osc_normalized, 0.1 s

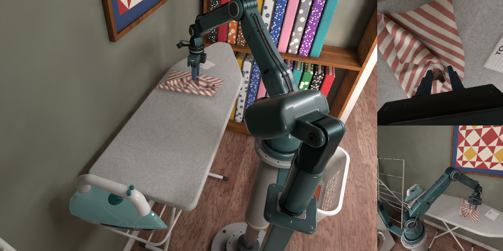R 425 -344 908, 0 0 -100, 3 -100 0, 36. Camera 81 728 1599, 25 -70 -67, -94 -33 0

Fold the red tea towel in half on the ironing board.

[-0.018, 0.032, 0.098, 0.000, 0.000, -0.028, 0.45]
